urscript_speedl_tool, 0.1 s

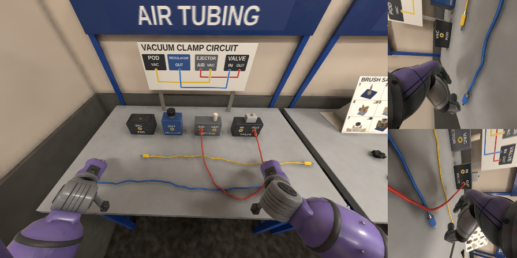R 323 488 219, 71 70 9, -12 -1 99, 18, tips 17 24 107, 17 70 108, 6 43 74, -10 40 66. L -406 493 229, -71 70 11, -13 1 -99, 18, tips 17 -24 106, 17 -70 108, 7 -44 74, -10 -41 66. Base. Head 2 45. Camera 542, 0 71 70, 100 0 0

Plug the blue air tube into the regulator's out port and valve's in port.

speedl(in_tool([0.043, -0.065, 0.032, 0.32, 0.04, 0.28]), a=5) # right
rq_move(207) # right
set_thumb([0.000, 0.000, 0.000]) # right
set_index([0.000, 0.000, 0.000]) # right
set_middle([0.000, 0.000, 0.000]) # right
set_ring([0.000, 0.000, 0.000]) # right
speedl(in_tool([-0.044, 0.062, 0.101, -0.23, 0.05, -0.20]), a=5) # left
rq_move(209) # left
set_thumb([0.000, 0.000, 0.000]) # left
set_index([0.000, 0.000, 0.000]) # left
set_middle([0.000, 0.000, 0.000]) # left
set_ring([0.000, 0.000, 0.000]) # left
set_base([0.000, 0.000, 0.00])
set_head([0.00, 0.00])
